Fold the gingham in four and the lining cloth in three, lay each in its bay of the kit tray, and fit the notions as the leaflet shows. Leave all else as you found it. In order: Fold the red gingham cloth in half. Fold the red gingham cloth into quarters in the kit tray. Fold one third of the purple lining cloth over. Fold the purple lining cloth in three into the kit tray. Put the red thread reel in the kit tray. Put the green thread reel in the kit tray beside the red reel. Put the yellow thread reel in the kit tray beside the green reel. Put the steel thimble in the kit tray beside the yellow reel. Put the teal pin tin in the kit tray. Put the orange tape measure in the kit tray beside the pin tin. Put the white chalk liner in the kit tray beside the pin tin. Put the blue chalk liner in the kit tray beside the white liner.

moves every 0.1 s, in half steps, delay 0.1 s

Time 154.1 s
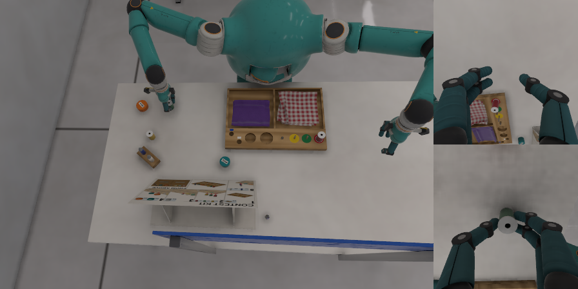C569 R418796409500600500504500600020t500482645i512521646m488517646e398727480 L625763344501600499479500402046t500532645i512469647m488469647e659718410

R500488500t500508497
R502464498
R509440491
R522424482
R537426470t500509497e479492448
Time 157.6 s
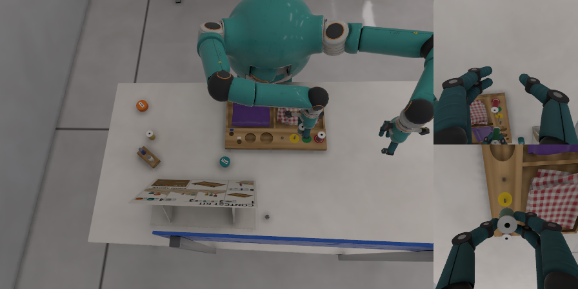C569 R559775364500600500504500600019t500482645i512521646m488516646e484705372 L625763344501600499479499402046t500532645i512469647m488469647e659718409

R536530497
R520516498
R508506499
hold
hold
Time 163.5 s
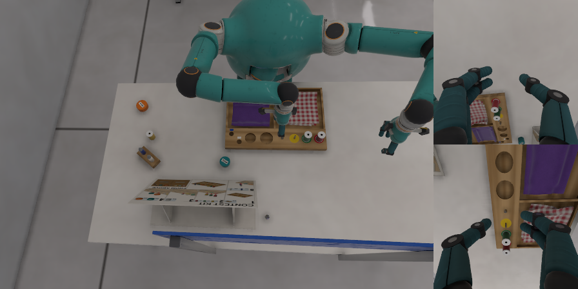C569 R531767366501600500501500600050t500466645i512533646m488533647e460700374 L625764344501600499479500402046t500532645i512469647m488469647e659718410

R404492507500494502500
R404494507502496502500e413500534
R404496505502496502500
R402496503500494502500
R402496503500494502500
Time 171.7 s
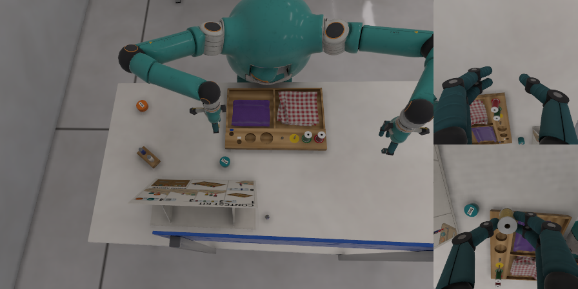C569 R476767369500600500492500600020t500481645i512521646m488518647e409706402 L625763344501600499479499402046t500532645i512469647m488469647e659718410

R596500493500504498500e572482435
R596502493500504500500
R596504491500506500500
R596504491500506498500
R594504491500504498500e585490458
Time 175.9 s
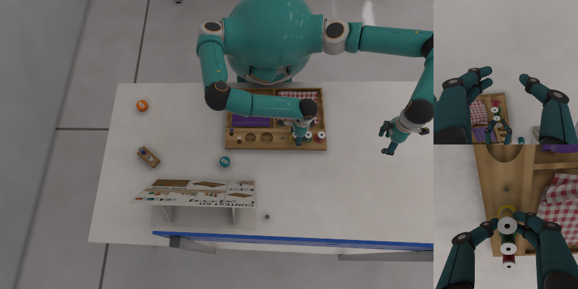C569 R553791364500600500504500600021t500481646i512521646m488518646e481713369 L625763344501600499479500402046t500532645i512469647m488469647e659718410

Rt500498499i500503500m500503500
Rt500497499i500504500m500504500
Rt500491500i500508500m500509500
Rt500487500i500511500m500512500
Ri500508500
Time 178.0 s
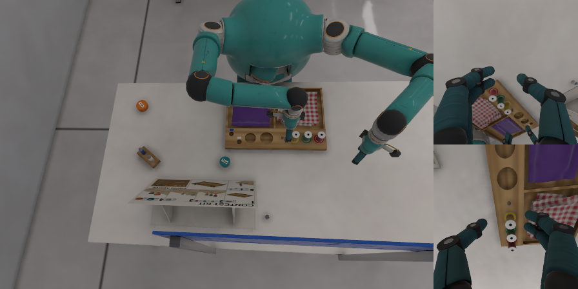C569 R540770362500600499509500600064t500459645i512540647m488540647e467702372 L599759331496600493431492428038t500528646i512473647m488473647e649721390

R449492495500504500500 L446496481494532501500
R451494494500504502500e457492512 L448496481494530501500
R453498492500506502500 L448500477494530501500e469496473
R455500490500510500500 L449502474494532501500
R455502490500512500500 L450502476494532499500
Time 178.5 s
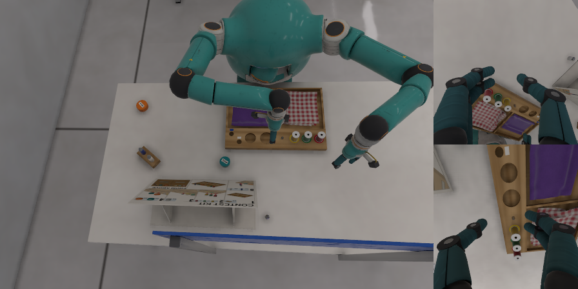C569 R526768360500600500514500599064t500459645i512540647m488540647e454701374 L584758325493599489413489452038t500528646i512473647m488473647e640721382

R455504490500512500500 L452506478494532499500
R455504488500514500500 L456504478492532499500
R453504486500514502500 L458504476492530499500
R450504484500512502500 L456506476494530499500
R448506483500512500500 L454510476494532497500
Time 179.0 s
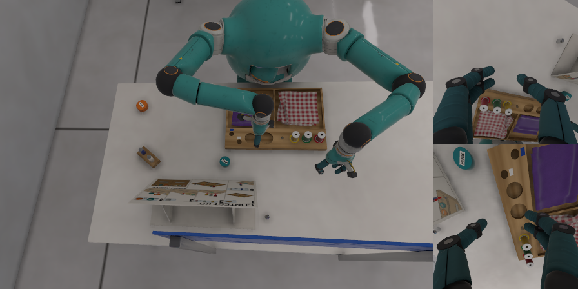C569 R513769357500600500526500597064t500459645i512540647m488540647e443702378 L571760318491599486403488481038t500528646i512473647m488473647e632722375

R450506482500514500500 L455510474492532499500
R452504482500514500500 L457508472492532499500
R454504482500512500500 L455510470494532499500
R454506480500512500500e471502517 L451512468494530499500
R456510478500512500500 L447514467492530497500
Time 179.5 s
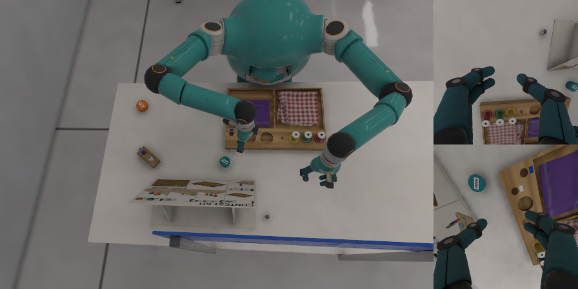C569 R500771352500600500537500593064t500459645i512540647m488540647e433704382 L559762310488598483401490512038t500528646i512473647m488473647e621724368

R456512478500514500500 L443518465492532497500
R456518478500514500500 L442528463494532497500
R456524476500512502500 L442540461494530497500
R458532476500512502500 L440548459491530495500
R462538477500512500500 L440552461491530495500
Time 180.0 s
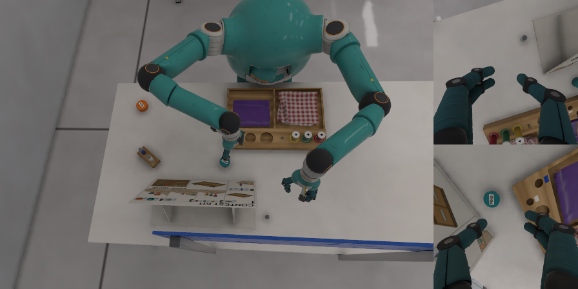C569 R488776346500600500549500587064t500459645i512540647m488540647e426707385 L543770300486597481409495541038t500528646i512473647m488473647e606728362

R466536479500512500500 L444548463494526497500
R472532480500510500500 L453542466494522499500
R481526486498506500500 L465532473494516499500
R487518491498504500500 L476522482496510498500
R494510497 L487510491498506498500
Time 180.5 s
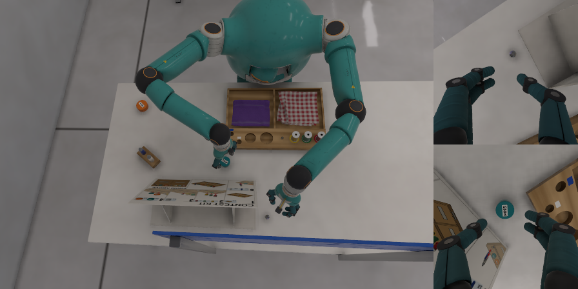C569 R480785341500600500556500583064t500459645i512540647m488540647e422712386 L530781291485597479420500559038t500528646i512473647m488473647e588733360

hold
hold
R500498500
hold
hold
L492506497
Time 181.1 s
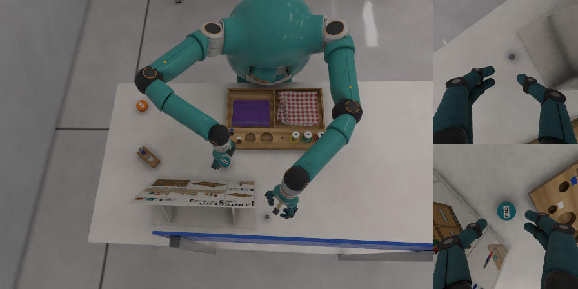C569 R480785340500600500557500583064t500459645i512540647m488540647e422712386 L529782290485597479421501561038t500528646i512473647m488473647e585734360

L481512492
L475518486
L472524484
L474528484
L477530486
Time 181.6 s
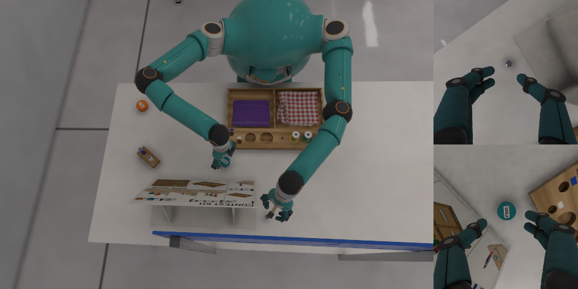C569 R480785340500600500557500583064t500459645i512540647m488540647e422712386 L524786288485597479421501561038t500528646i512473647m488473647e576735360

L481536490
L485540491
L491538493
L496532496
L498524498
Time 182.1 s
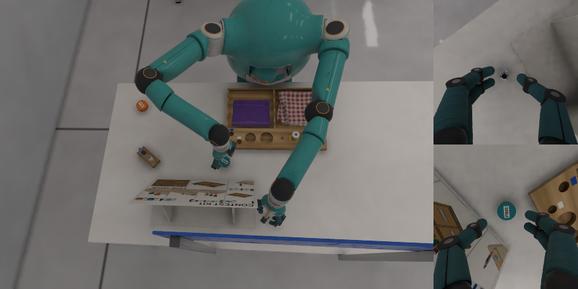C569 R480785340500600500556500583064t500459645i512540647m488540647e422712386 L520796285485597479421501561038t500528646i512473647m488473647e563739363

L498518500
L498508500
hold
Lm500499500
hold
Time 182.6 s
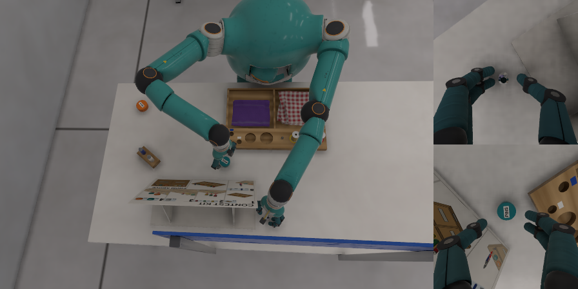C569 R480785340500600500556500583064t500459645i512540647m488540647e422712386 L519800285485597479421501561038t500528646i512473647m488474647e561741364

Lt500495500i500505500m500505500
Li500506500
Lt500494500i500506500m500506500
Lt500494500i500506500m500506500
Lt500494500i500506500m500506500
Lt500494500i500506500m500506500
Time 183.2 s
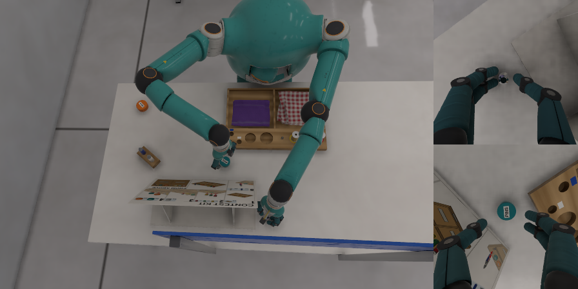C569 R480785340500600500556500583064t500459645i512540647m488540647e422712386 L519800285485597479421501561023t500520646i512480647m488480647e561741364

Lt500494500i500506500m500506500
Lt500494500i500506500m500506500
Lt500494500i500506500m500506500
Lt500500499i500506499m500501499
L500502500i500506499
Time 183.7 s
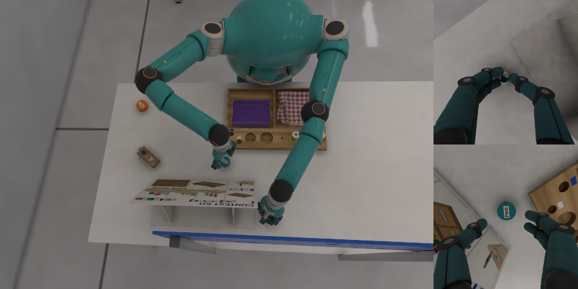C569 R480785340500600500556500583064t500459645i512540647m488540647e422712386 L519799285485597479421501561010t500514646i512489647m488486648e561741364

Lt500495498i500502499m500505498
Lt500490497i500502499m500507498
hold
Lt500493498i500503499
Li500504498m500507498
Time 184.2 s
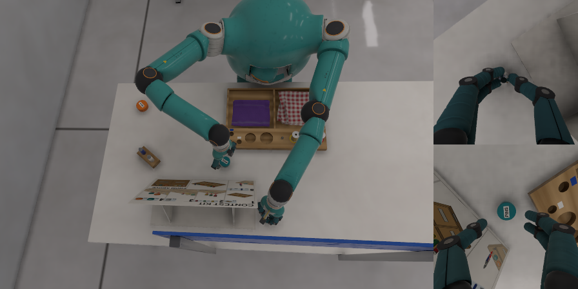C569 R480785340500600500557500583064t500459645i512540647m488540647e422712386 L519800285485597479421501561008t500512645i512490647m488486647e561741364

hold
hold
L502502498t500493498
Lt500493497m500507498
Lt500492497
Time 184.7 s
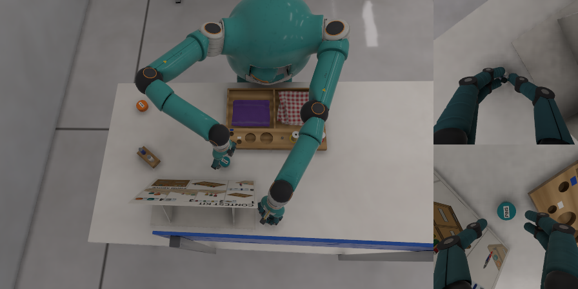C569 R480785340500600500556500583064t500459645i512540647m488540647e422712386 L520800285485597479421501561007t500513646i512491646m488486647e561741364

Lm500507498
Lt500492497m500508498
L500498500t500491496i500504498m500508497
L500490500
L502482500
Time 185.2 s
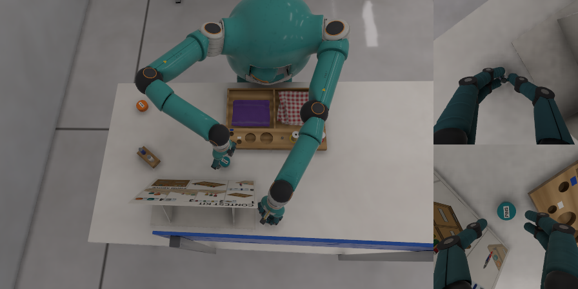C569 R480785340500600500556500583064t500459645i512540647m488540647e422712386 L520799285485597479421501561007t500512646i512491646m488486647e561741364

L502476500t500492497m500509497
L504476500
L504476502
L506476503
L509478505
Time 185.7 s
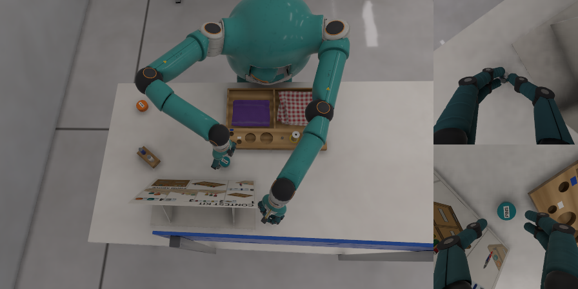C569 R480785340500600500556500583064t500459645i512540647m488540647e422712386 L521793285485597479421501561007t500512645i512491646m488486647e564738363

L509484507
L507490505
L502494502
hold
hold
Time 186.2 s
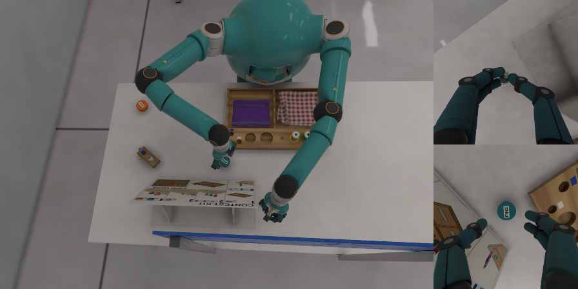C569 R480785340500600500557500583064t500459645i512540647m488540647e422712386 L522790286485597479421501561007t500512645i512491646m488486647e571737361

hold
L513486509500498502500
L528470520500494502500
L545460530500488500500
R500500500 L552456537502484500500
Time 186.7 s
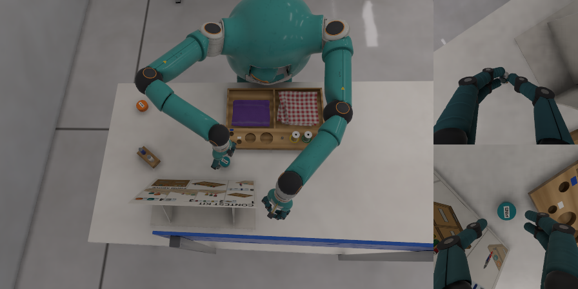C569 R480785340500600500556500583064t500459645i512540647m488540647e422712386 L526785289485596478419501558007t500512645i512491646m488486647e578735360

L546464538502478500500
L535476537500472500500
L529484535500468500500
L527484534502466500500
L523486532502468500500
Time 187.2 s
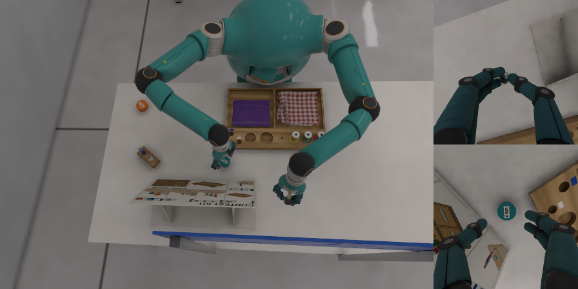C569 R479785340500600500556500583064t500459645i512540647m488540647e422712386 L537777299491596475407501536007t500512645i512491646m488486647e598731361

L521488530500468500500
L519490530500468500500
L517490529502468500500
L513492531502468500500
L509496531500466500500
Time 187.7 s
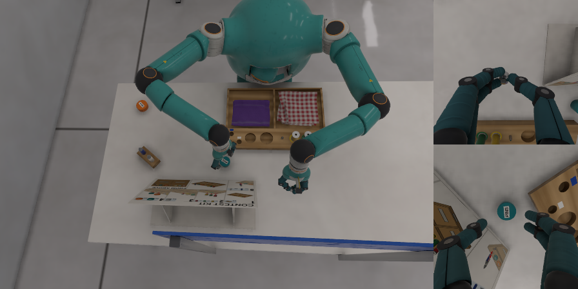C569 R479785340500600500557500583064t500459645i512540647m488540647e422712386 L542774307499596474400500506007t500512645i512491646m488486647e605729362

L505498532500466500500
L503500534502468500500
L501500534502468500500
L501500534500468500500
L499500534500468500500
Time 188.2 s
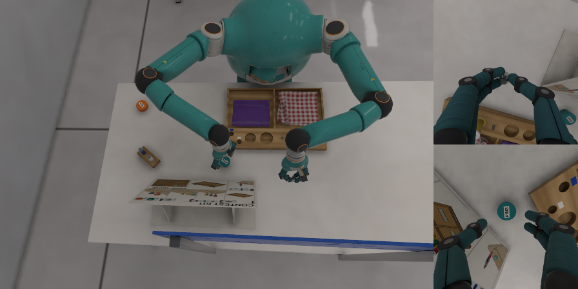C569 R479785340500600500557500583064t500459645i512540647m488540647e422712386 L544774316507596475403500474007t500512645i512491646m488486647e607727363

L497500534500468500500
L495500537500468500500
L495500539500468500500i500503499m500510496
L497500538502466500500e492484501
L497500536502466500500e492472503
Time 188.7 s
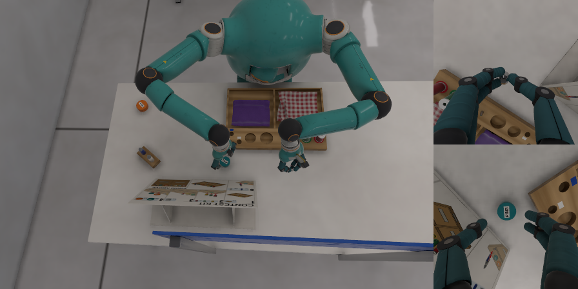C569 R479785340500600500556500583064t500459645i512540647m488540647e422712386 L543774327514596477416500446007t500512645i512491646m488486647e606727362

L495500537500468500500e492468503
Re502498500 L497502536500468500500e492472505
L497498536500468500500
L494498541500468500500
Re500500500 L494504543502468500500e490484501
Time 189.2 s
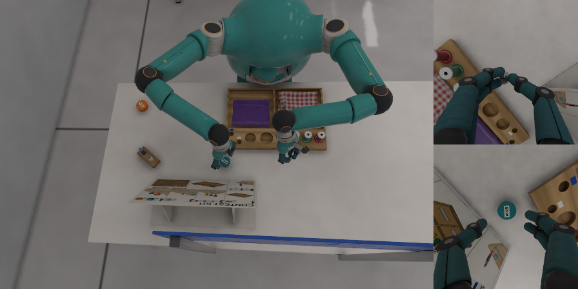C569 R480785340500600500556500583064t500459645i512540647m488540647e422711386 L542774337520596483436500423007t500512645i512490646m488487647e603719363

L496500541500466500500e488470505
L496502545500466500500
L496506547502468502500
L494512549502468502500
L495518551500468500500
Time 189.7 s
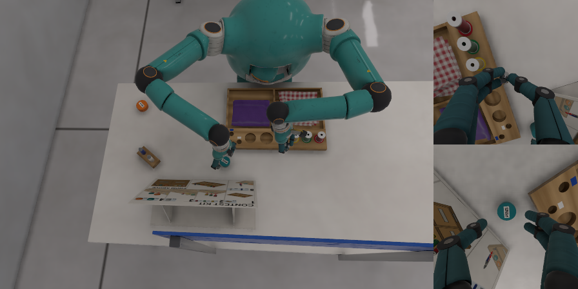C569 R479785340500600500556500583064t500459645i512540647m488540647e422711386 L541775350524597490463500407007t500512645i512490646m488487647e601716364

L495524551500468500500
L494530549500468500500e490506497
L498538540500472500500
L501542530502478500500
L502538518502486500500
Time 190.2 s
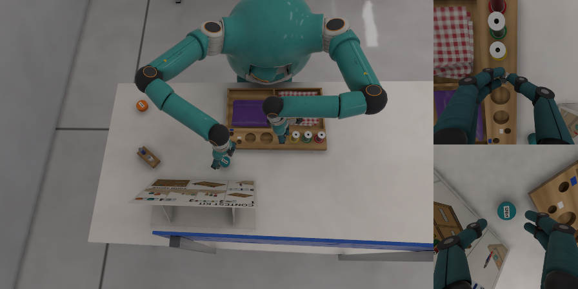C569 R479785340500600500557500583064t500459645i512540647m488540647e422711386 L540783362526596497491499400007t500512645i512490646m488487647e599718363

L501530510500494500500
L502518504500498500500
hold
hold
hold
hold
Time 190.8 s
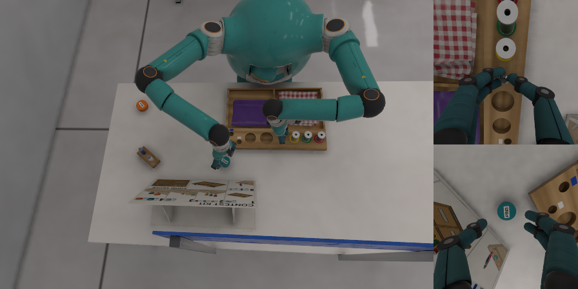C569 R479785340500600500556500583064t500459645i512540647m488540647e422711386 L540789364526596499496500400007t500512645i512490646m488487647e599722362

L500502500
L500508500
L500512500
L498514500
L498514500
L500514498
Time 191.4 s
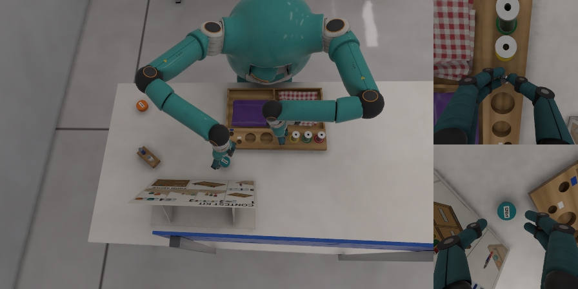C569 R479785340500600500556500583064t500459645i512540647m488540647e422711386 L540791364526596499495500400007t500512645i512490646m488487647e598723362

L502512498
L502510500
L500508500
L500506500
hold
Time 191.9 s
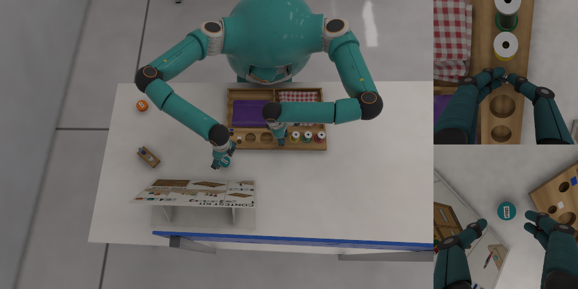C569 R479785340500600500556500583064t500459645i512540647m488540647e422711386 L540794364526596499495500400007t500512645i512490646m488487647e598725361

hold
Lt500494498i500502500m500508497
Lt500498499i500501500m500503499
Lt500501500i500499500m500499500
Lt500502500i500498500m500498500
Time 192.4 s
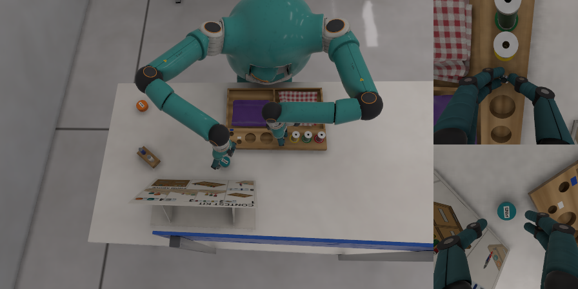C569 R479785340500600500556500583064t500459645i512540647m488540647e422711386 L540794364526596499496500400008t500513646i512490647m488486647e598725361

L500502500t500503500i500496500m500497500
Lt500504500i500495500m500496500
Lt500511500i500485500m500487500
Lt500511500m500484500
Li500490500m500485500
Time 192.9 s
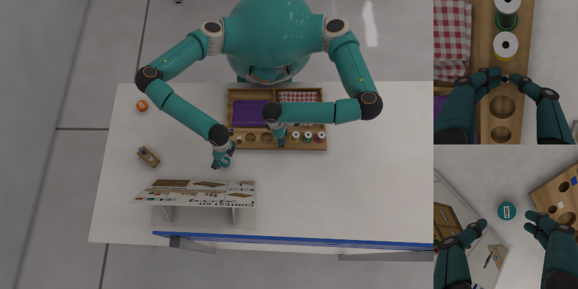C569 R479785340500600500556500583064t500459645i512540647m488540647e422711386 L540794364526596499496500400024t500521646i512480647m488480646e598725361

Li500496500m500489500
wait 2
Lm500499500
hold
Lm500502500
L500498500m500503500
L500486500m500504500
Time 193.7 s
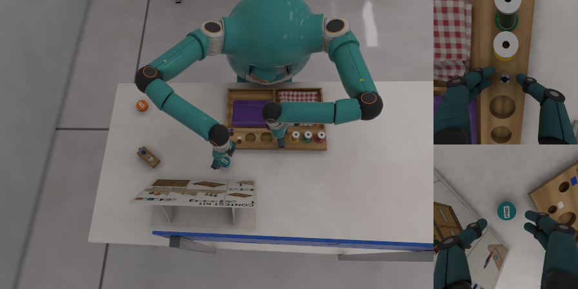C569 R479785340500600500556500583064t500459645i512540647m488540647e422711386 L540794364526596499496500400039t500527646i512474647m488468646e598725361

L500470500m500505500
L498456500
L498450500
L498452500
L498458500
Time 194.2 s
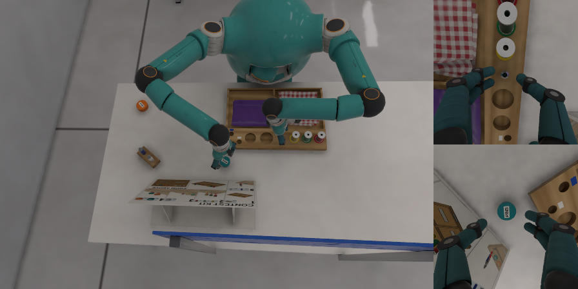C569 R479785340500600500556500583064t500459645i512540647m488540647e422711386 L540786364526596499495500400037t500527646i512474647m488473646e599720362

L498468500
L500478500
L500488500
hold
hold
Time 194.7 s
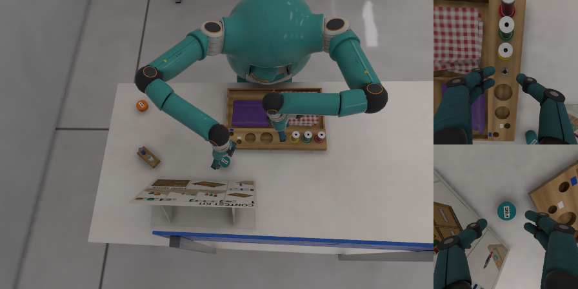C569 R479785340500600500556500583064t500459645i512540647m488540647e422711386 L539778364526596499495500400036t500527646i512474647m488473646e599716363

hold
R500506500 L516484497500500504500e521484508
R500512500 L532464495501500506500
R500516500 L552452493501500508500
R500520500 L565452488501500510500
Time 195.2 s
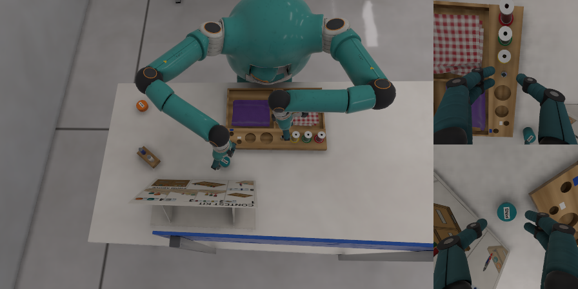C569 R479787340500600500557500582064t500459645i512540647m488540647e422712385 L544772364523597499495500400036t500527646i512474647m488473646e603713365

R500522500 L577464485501502512500
R500520500 L583478484501504510500
R500516502 L587484484501504508500
R500514502 L587486480501504508500
R500514500 L589488480501504508500
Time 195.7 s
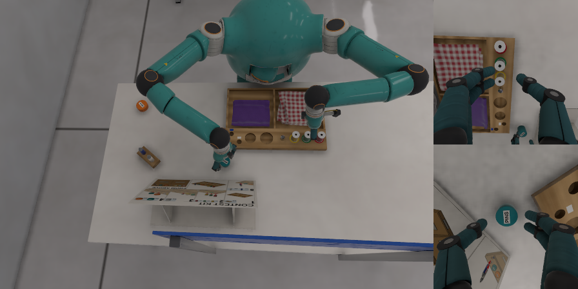C569 R479792340500600500556500583064t500459645i512540647m488540647e422714385 L566765359513599499493500400036t500527646i512474647m488473646e628712376

R500514500 L589488480501502508500
R500512500 L589490482501502506500
R500510500 L591492480501504506500
R500510500 L591494480501504506500
R500508498 L587496480501504506500
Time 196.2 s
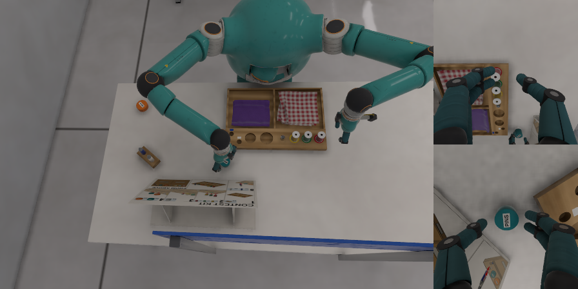C569 R479795340500600500556500583064t500459645i512540647m488540647e422716384 L591762354506600499490500401036t500527646i512474647m488473646e648714393

R500506500 L579498481501504506500
R500504500 L569498484501502506500
L553498487
R500502500 L535498493500500502500
L516500497
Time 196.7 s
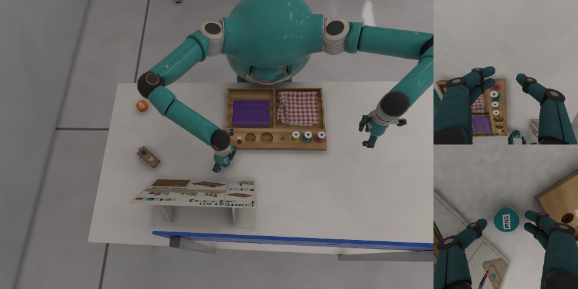C569 R480797340500600500556500583064t500459645i512540647m488540647e422716384 L609761350500600500488500401036t500527646i512474647m488473646e657716405

hold
L500500500
L500500500
Rt500504500i500496500m500496500
Rt500505500i500495500m500495500
Rt500505500i500495500m500495500
Rt500505500i500495500m500495500
